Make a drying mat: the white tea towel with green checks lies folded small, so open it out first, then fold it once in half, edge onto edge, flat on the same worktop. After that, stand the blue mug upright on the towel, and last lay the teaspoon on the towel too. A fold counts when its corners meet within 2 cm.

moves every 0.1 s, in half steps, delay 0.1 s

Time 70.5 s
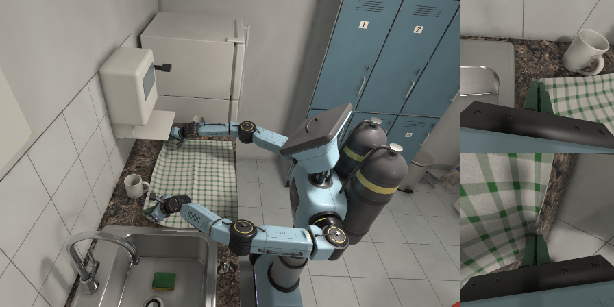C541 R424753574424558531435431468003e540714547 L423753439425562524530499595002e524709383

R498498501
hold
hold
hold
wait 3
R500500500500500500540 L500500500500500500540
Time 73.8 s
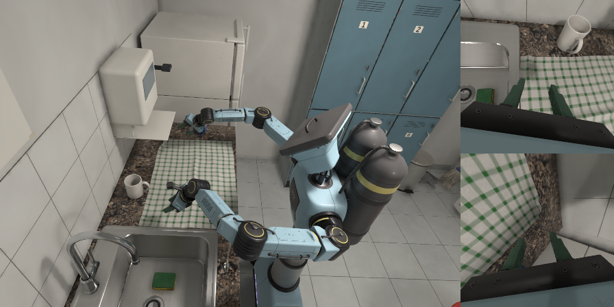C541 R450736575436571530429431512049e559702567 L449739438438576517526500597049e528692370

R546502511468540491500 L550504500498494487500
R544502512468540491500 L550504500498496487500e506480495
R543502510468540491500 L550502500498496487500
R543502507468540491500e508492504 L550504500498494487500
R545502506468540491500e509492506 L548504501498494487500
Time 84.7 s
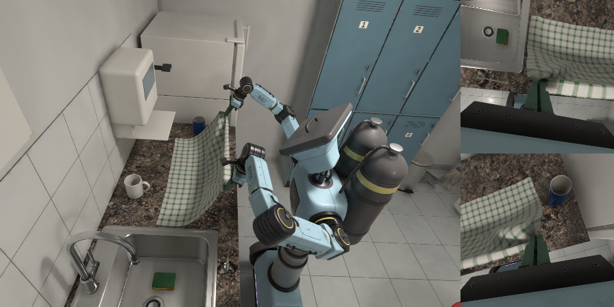C541 R510705583450587505510500600003e595704581 L510705441459591506513500599003e543663365

R491404502503508523500 L486404501502506516500
R496400501503506520500e484466492 L487400500501506514500
R500398500503506518500 L493400500501508514500
R503400500503508518500 L496402501502508516500e531468504
R502406499503508518500 L497406500504508515500
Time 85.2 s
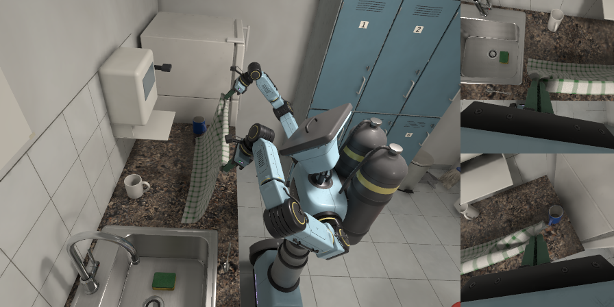C541 R509680583437577510515500599003e591697580 L508680442448585510519500598003e548657366

R503416500504506515500 L500416500503504510500
R503428500503502510500 L500426500502502506500
R501438502502500506500 L500438500
R501446502501500504500 L500446500498500501500
R503454500501502504500 L500454500
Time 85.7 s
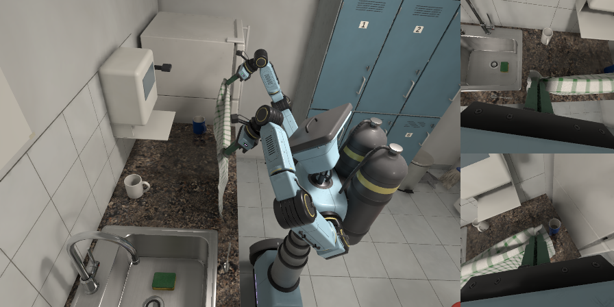C541 R510660583430570513518500598003e585688576 L508660441443581514522499597003e554650369

R503460500501502504500 L501458502
R501466502502500503500 L500466500
R500470500502500503500 L502472499
R500482500 L500482500
R500494500 L500494500
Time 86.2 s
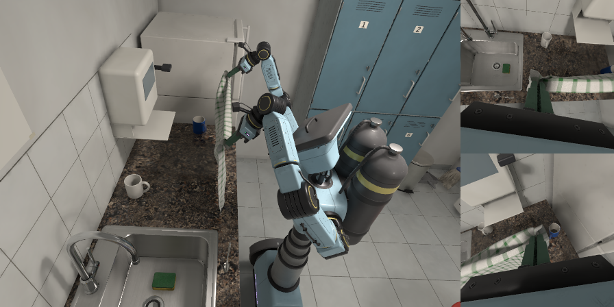C541 R510650583427567514518500598003e582681572 L508650442443581513522500597003e557647375

hold
hold
hold
hold
hold
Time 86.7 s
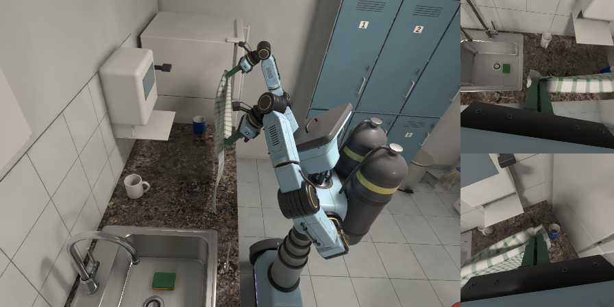C541 R510650583427567514519500598003e582680572 L508650442443581513522500597003e557647375

hold
hold
hold
hold
hold
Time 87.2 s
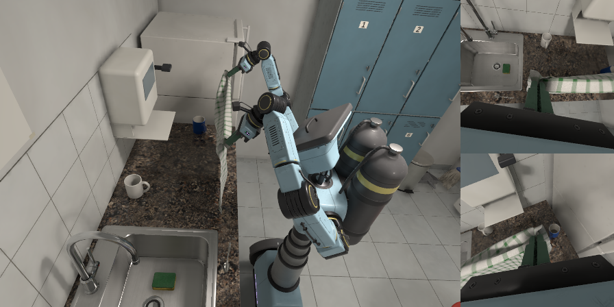C541 R510650583427567514519500598003e582680572 L508650442443581513522500597003e557647375

hold
hold
hold
hold
hold
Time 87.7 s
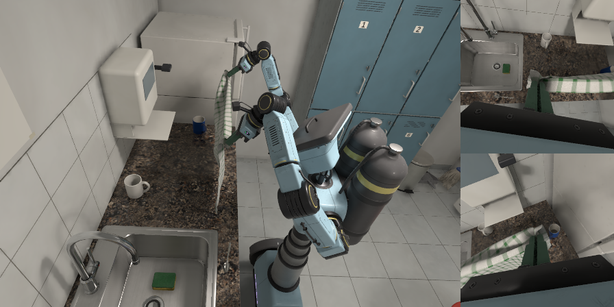C541 R510650583427567514519500598003e582680572 L508650442443581513522500597003e557647375

hold
hold
hold
hold
hold
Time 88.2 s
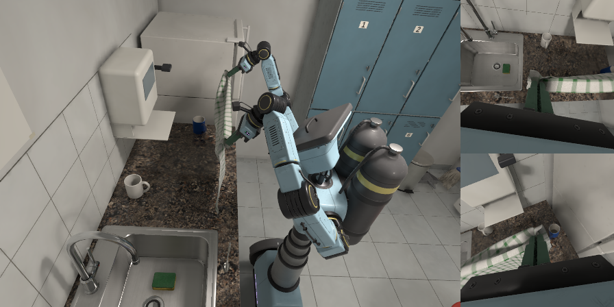C541 R510650583427567514519500598003e582680572 L508650442443581513522500597003e557647375

hold
hold
hold
hold
hold
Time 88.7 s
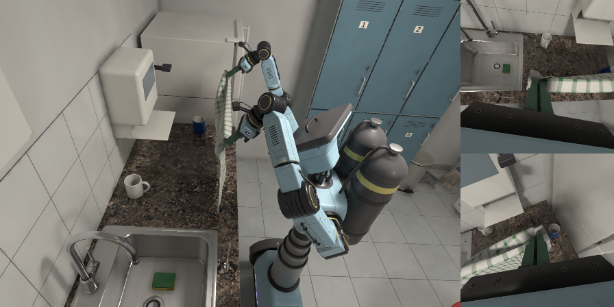C541 R510650583427567514519500598003e582680572 L508650442443581513522500597003e557647375

hold
hold
hold
hold
hold
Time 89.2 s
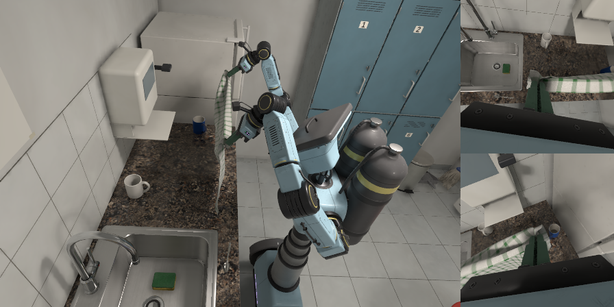C541 R510650583427567514519500598003e582680572 L508650442443581513522500597003e557647375

hold
hold
hold
hold
hold
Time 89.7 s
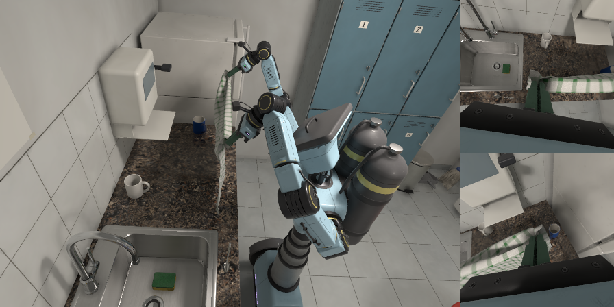C541 R510650583427567514519500598003e582680572 L508650442443581513522500597003e557647375

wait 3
R486536501 L484536499
R468572501 L467572500501500502500
R452586503 L453584501e470530470
R448580501 L450578500500500503500
R447578500 L449576499502500506500
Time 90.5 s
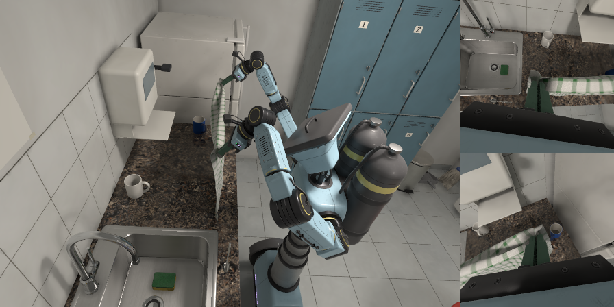C541 R502664583427567514519500598003e583688575 L500664442442580513522500598003e552652371

R446578501e507528510 L444576499503500508500
R440578500 L440576500500500507500
R441574502 L441572502500502507500
R440572503501500502500 L440570500502500506500
R438570501 L439568499502500506500
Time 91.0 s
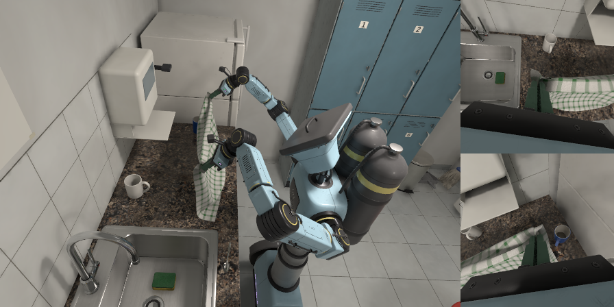C541 R487685583427567514519500598003e583696578 L485685442437576514522500597003e544661367

R437570500500502503500 L437568500502500509500
R437570500 L436570501502500509500
R437568500501502502500 L436568501502500506500
R437568503501502502500 L437566500501500504500
R436568501502502503500 L434568499501500504500
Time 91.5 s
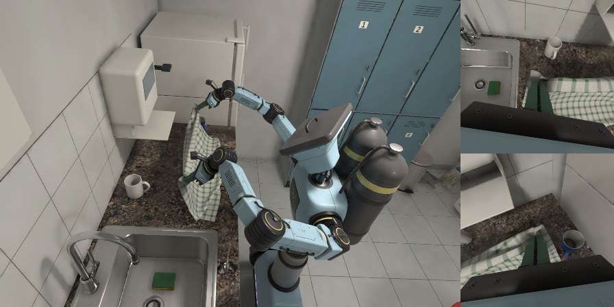C541 R469703583427566515520500598003e577700576 L467704442433572515522500598003e536672367

R438568501e466508485 L436568501501500504500
R438570501 L436568501501500504500
R440568500 L440568500
R457578500499500496500 L456578501499498496500
R480584500498496487500 L477584500497496490500
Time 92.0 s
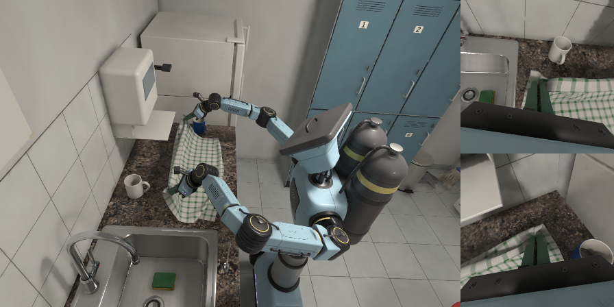C541 R452723583426566516521500598003e566704571 L451723442431571515522500598003e530684371

R514578502497492480500 L512576499497494482500
R543562500495492474500 L542560499496492478500e498508507
R564550499494490469500 L564550499496490475500
R574542499495488466500 L573542497495490474500
R580542500495488464500e522494513 L578542496494492472500
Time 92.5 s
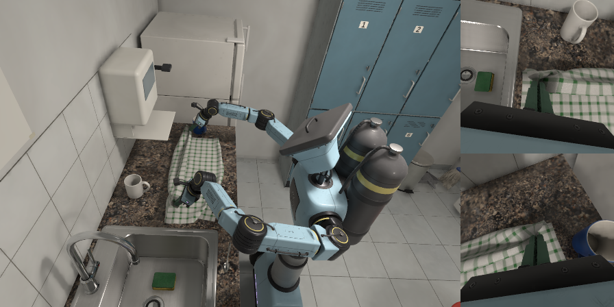C541 R463742583445583507512500599003e566708572 L461742442447585508514500599003e527690374

R582542498495490464500 L580542497497492472500
R583540500498490464500 L583542497498490471500
R583542500498490464500 L582542498497490470500
R576538500497492467500 L574538499497492472500
R563530500499494473500 L562530499496494478500
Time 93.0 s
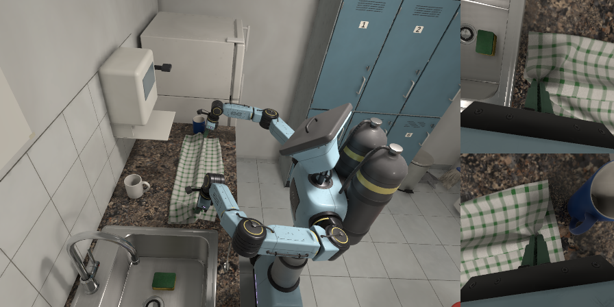C541 R483753583471596501503500600003e572708575 L481753442469595503507500600003e527692373

R537516499500498483500 L534516499498496487500
L510506500
R501500502
hold
hold
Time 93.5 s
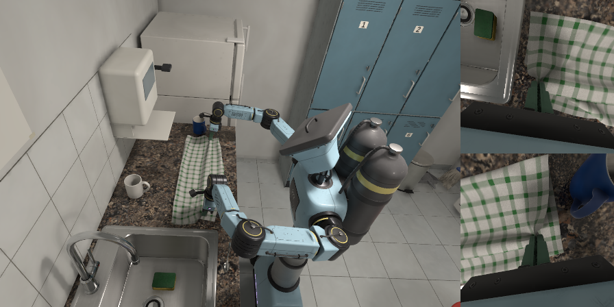C541 R489756583481598500502501600003e573709575 L487756442476597501505500600003e527694373

hold
R470466497502504513500 L472464496501506512500
R444430495503508528500 L445430494501510522500
R437412493501510532500 L437414490504510525500
R442412493501510532500e492476493 L442412493504510525500
R456408495503510530500e500474497 L456406495503508523500e515456494
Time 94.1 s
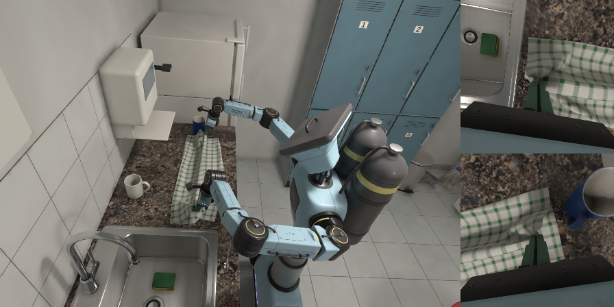C541 R478741582463593502507500600003e571705574 L476741440462592505511499599003e529687370

R472404499505510529500 L472402496503506520500
R483400500505508529500 L484398499502506519500
R490398500505508526500 L490398500500506517500
R493398500504508525500 L493400500502504516500
R496398501504508525500 L494400499504504515500
